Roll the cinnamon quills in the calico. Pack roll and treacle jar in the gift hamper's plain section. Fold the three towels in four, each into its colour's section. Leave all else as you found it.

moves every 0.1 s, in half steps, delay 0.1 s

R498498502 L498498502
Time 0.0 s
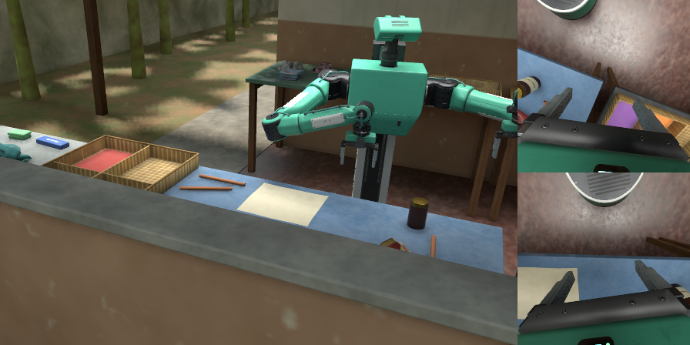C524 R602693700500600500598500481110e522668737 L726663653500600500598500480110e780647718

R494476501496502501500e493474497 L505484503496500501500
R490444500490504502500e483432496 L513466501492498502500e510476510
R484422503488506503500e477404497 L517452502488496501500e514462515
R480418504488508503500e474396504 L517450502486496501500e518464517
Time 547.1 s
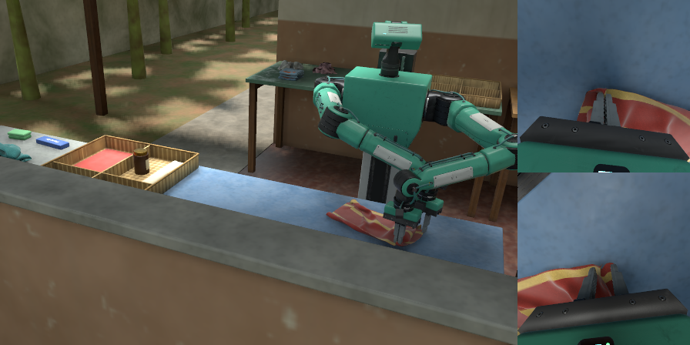C524 R647724631499600501573502431026e571640673 L622722605500600500418500557002e710645625

R493506506
R493506506500500500496
R493506508
hold
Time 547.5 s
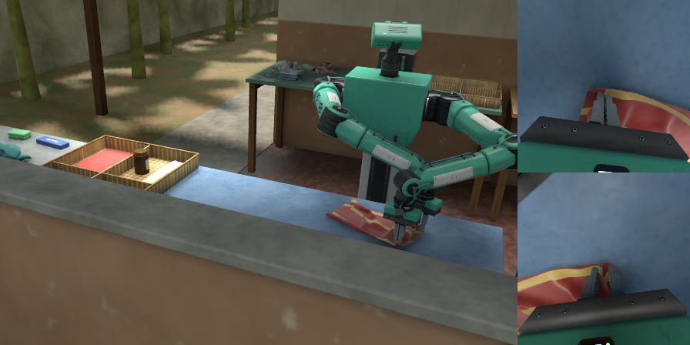C524 R647724632499600501573502431017e570639673 L622722605500600500418500557002e710645625

R497506505502500502500
hold
R497506505500500500500
hold
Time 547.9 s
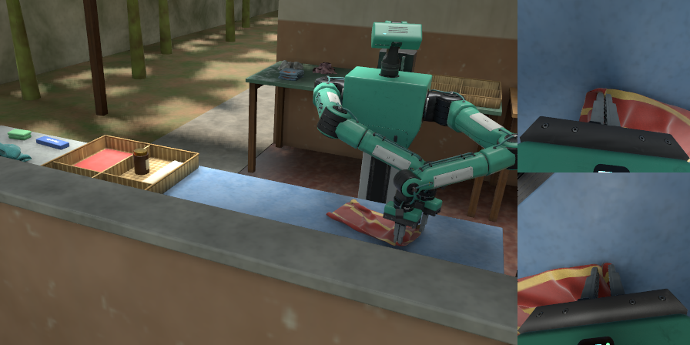C524 R646724632498600502573503431018e570639673 L622722605500600500418500557002e710645625

hold
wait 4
R497506503500500500497
R495506505
R495506505502500502495
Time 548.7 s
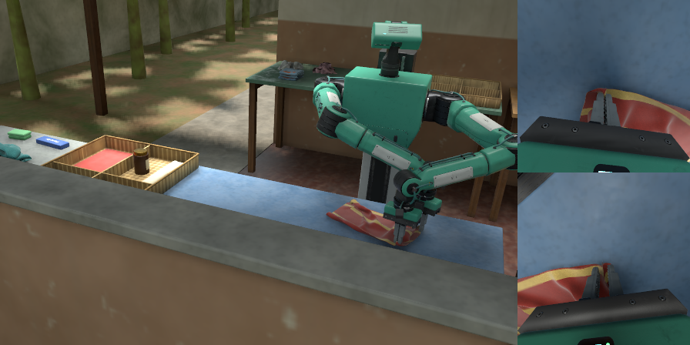C524 R646724632498600502573502431014e570639673 L622721605500600500418500557002e710645625

R495506505
R495506505500500502497 L500498500
hold
R495506505502500502500
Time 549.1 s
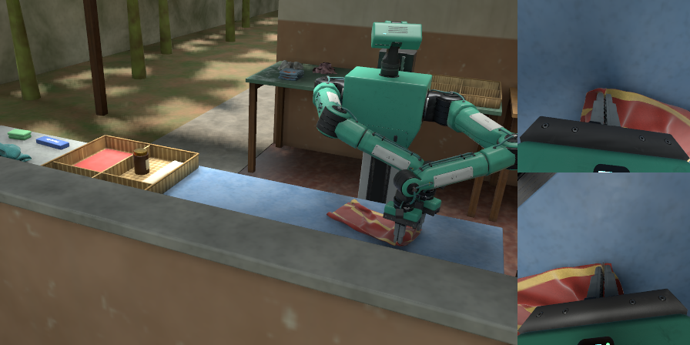C524 R646724633497600503573504431004e570639673 L622721605500600500418500557002e710645625

hold
R495506507502500502497
R493506508
R495506505500500500500
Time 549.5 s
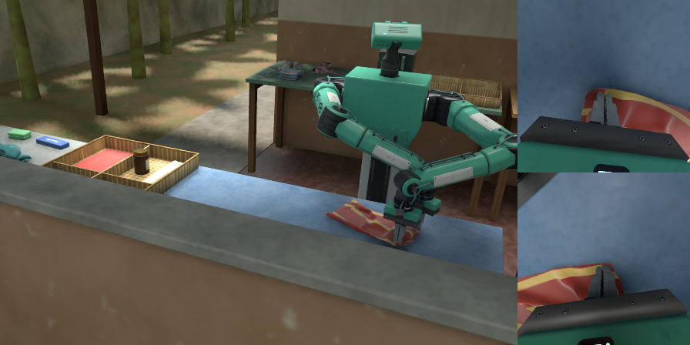C524 R645724633497600504573505431003e570639673 L622721605500600500418500557002e710645625

hold
hold
R497508505500500502504
hold
R497506505
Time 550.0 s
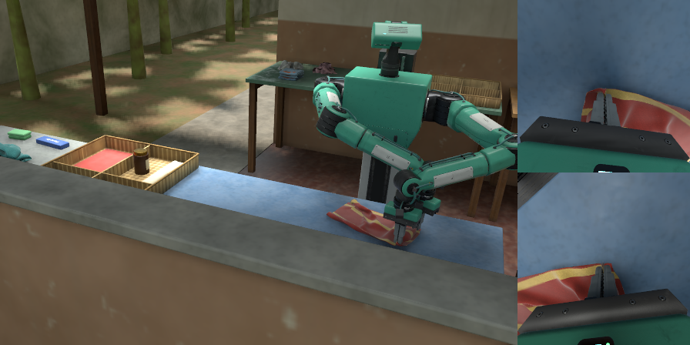C524 R645724633496600503573505431003e570639673 L622721605500600500418500557002e710645625

hold
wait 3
R495498505500498498500 L497492503498502500500
R493490508500496498500 L495484503498504500500
R493482508499494496500 L494482501
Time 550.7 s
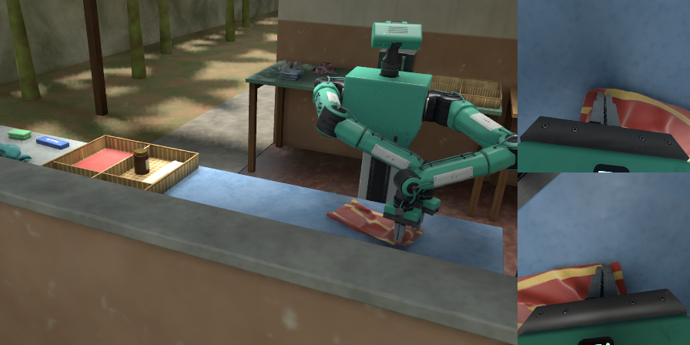C524 R644724634497600503574504432003e568639674 L621720605500600500419500558002e710644625

R496476509497494497500 L494482501500504500500
R495476507498494498500 L494484501500506500500
R495476507498494498500 L496484501
R495478507499494496500 L497484503500504500500
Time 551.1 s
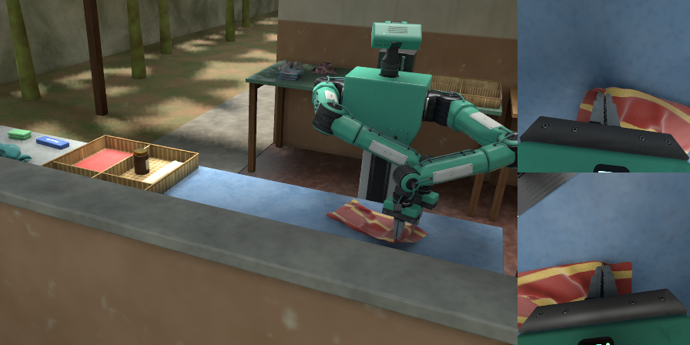C524 R644719635499600501577502436003e565636674 L620717605500600500421500561002e709643625

R495480507499494496500 L495486505
R497486505 L497490505498502500500
hold
hold
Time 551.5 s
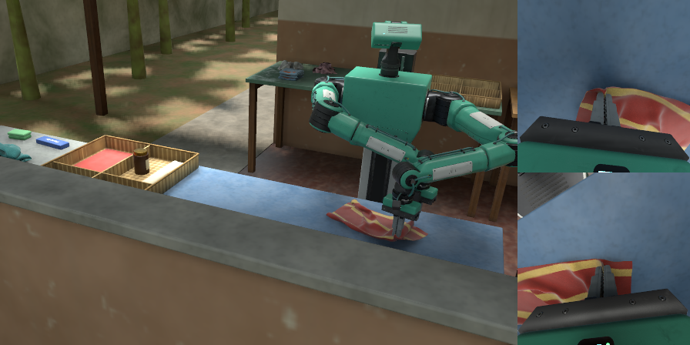C524 R643716635501600501578500438003e563635674 L620715605499600499422500562002e709642625

hold
R498504500498506500500 L498506500
R498506500498512500500 L498512498502500498500
R498508498498514500500 L498516498
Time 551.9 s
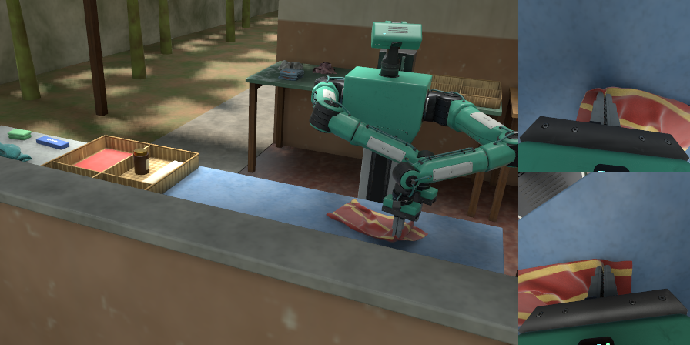C524 R643717635500600500576500434003e563635674 L620716605500600500422500562002e709643625

R498508498498516500500 L498516500
R500508498500516500500 L498516500
R500506498500514500514 L498514500
R502504498498508500507 L498508500500502498500
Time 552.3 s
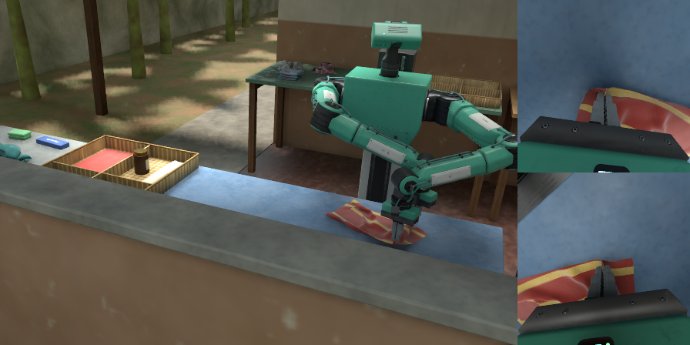C524 R643719634500600500568500426007e564636674 L619720604500600500422500562002e708645625

R503500495498504500512 L498504502
R505498495 L498502502500500500500
R507498494500500500515 L498502502
R507498494
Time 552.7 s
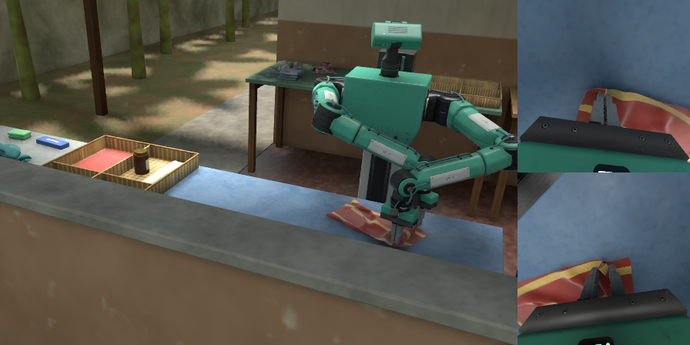C524 R644719633499600500566500425028e566637674 L619721604501600500422500562002e707645625

R505498495500500500510 L498500502
R503498497 L498500502
R503498497e508498500 L498500502
L500500502
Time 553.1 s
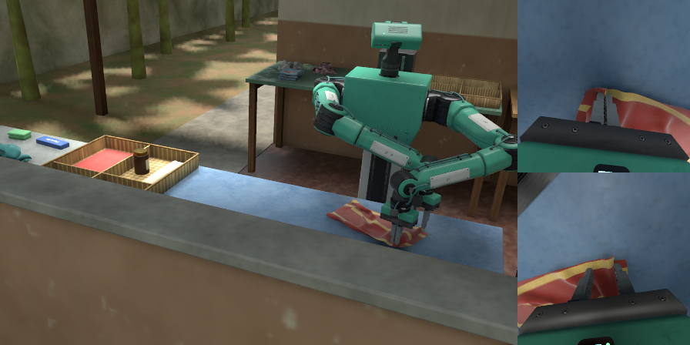C524 R646720631500600500566500425038e568637674 L619722604501600500422500562002e707646625

R502496500
hold
L498498502
hold
R502500500 L498498502504500501500
